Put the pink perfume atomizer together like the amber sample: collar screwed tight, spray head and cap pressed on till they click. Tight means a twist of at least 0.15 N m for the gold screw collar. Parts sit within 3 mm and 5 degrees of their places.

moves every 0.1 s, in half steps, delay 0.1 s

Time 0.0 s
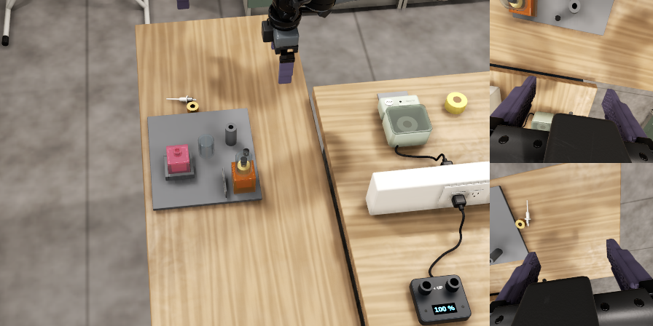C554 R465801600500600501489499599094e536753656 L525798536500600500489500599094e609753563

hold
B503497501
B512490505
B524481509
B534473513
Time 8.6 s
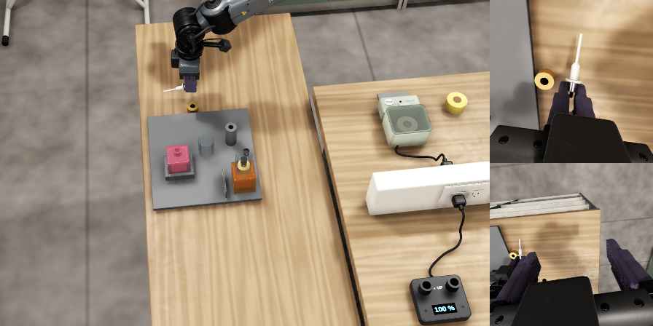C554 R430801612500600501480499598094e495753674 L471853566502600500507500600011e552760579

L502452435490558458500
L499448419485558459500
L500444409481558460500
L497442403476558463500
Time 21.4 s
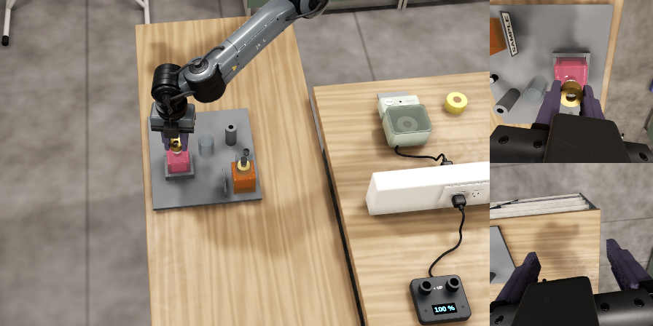C554 R430801612500600501480499598094e495753674 L463839511500600500400500508029e534756551

L500510500
L500512500
L500512500
L500510500
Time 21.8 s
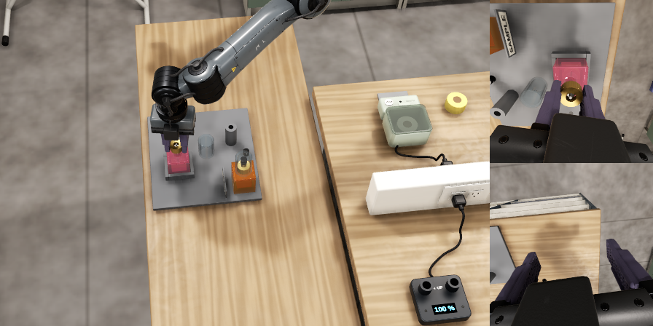C554 R430801612500600501480499598094e495753674 L463841511500600500400500508029e534755550

L500510500
L500510500
L500506500
L500500500
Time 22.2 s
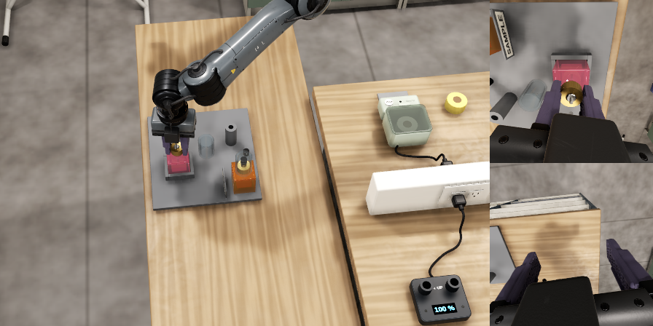C554 R430801612500600501480499598094e495753674 L464843511500600500400500508029e534755549

hold
hold
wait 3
L498500501500550500500
L498500501500600500500
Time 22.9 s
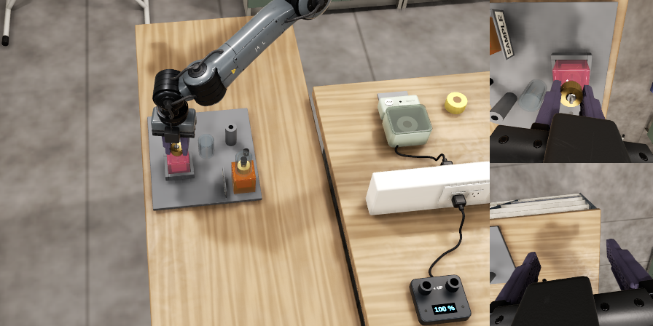C554 R430801612500600501480499598094e495753674 L464843511500600500400500508029e534755549

L500500500500616500500
L500500502502616500500
L498500501502616500500
L498500501500616500500
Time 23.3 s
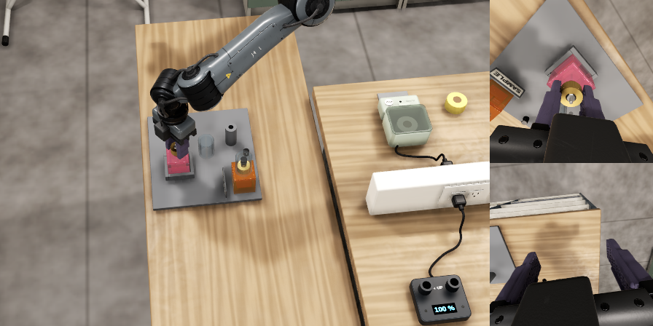C554 R430801611500600501480499598094e495753674 L464843510500600500438500578029e534751539

L498500500500616500500
L500500500500616500500
L500500500500616500500
L498500500500616500500
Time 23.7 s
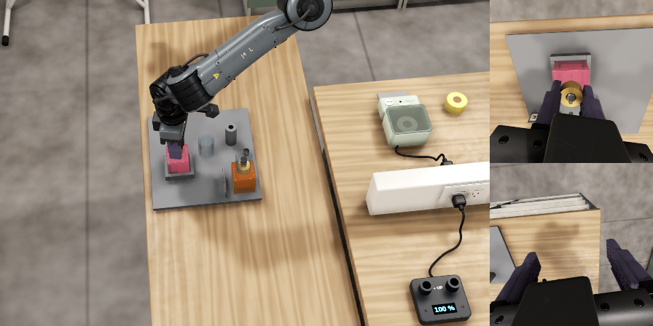C554 R430801612500600501480499598094e495753674 L464843509500600500523500597029e532744528

L498500501500616500500
L498500501500616500500
L498500501500616500500
L498500501500616500500
